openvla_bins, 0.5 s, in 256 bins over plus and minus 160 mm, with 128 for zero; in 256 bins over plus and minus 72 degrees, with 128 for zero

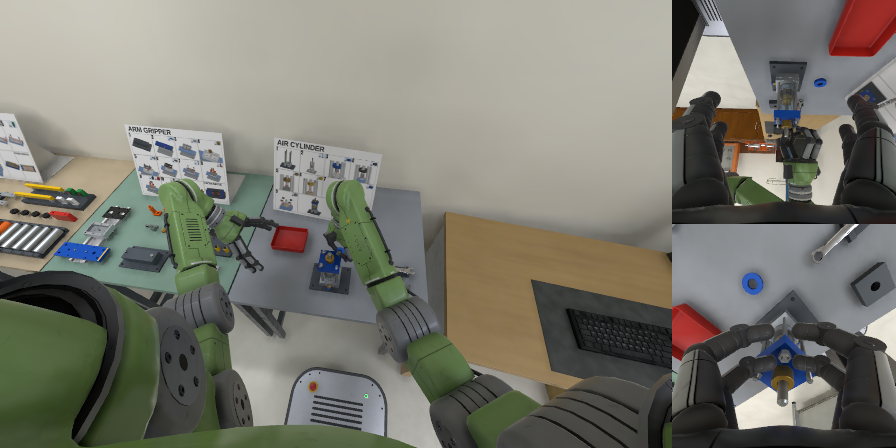R 22 83 784, -1 58 81, 66 61 -43, 15, tips 18 -16 131, 18 15 130, -18 16 130, -18 -16 130. L -217 66 737, 64 53 56, 15 -80 58, 126, tips 18 74 147, 18 -74 147, -18 -74 147, -18 74 147. Base. Camera 838, 0 -59 -81

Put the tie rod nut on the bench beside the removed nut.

131 134 124 128 160 172 30 128 128 128 128 128 128 128 128 128 128 128 128 128 128 128 128 128 128 255 128 128 128 128 128 128 128 128 128 128 128 128 128 128 128
